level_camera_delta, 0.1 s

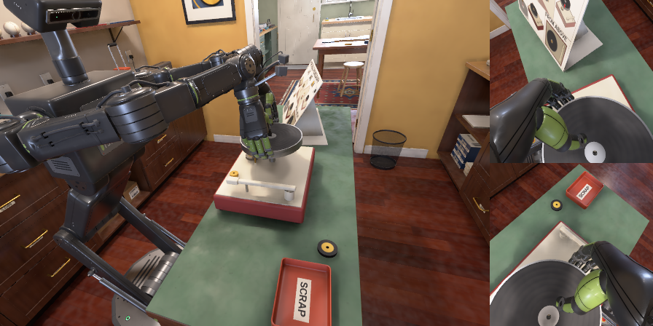R 39 353 639, 30 87 39, -7 43 -90, 62, tips 15 9 124, 21 85 125, 4 86 125, -13 83 122, -27 84 111. L 64 353 781, 13 87 -48, -27 -44 -86, 61, tips 15 -9 124, 21 -85 126, 4 -86 126, -12 -84 122, -27 -84 111. Base. Camera 1377, -5 55 84, 100 9 0

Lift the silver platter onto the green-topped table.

R482499477503502500485t500501500i499486499m500485497r501500500l500501499 L484499458498506500485t500500500i500515499m500515497r500500500l500497499 B500500500
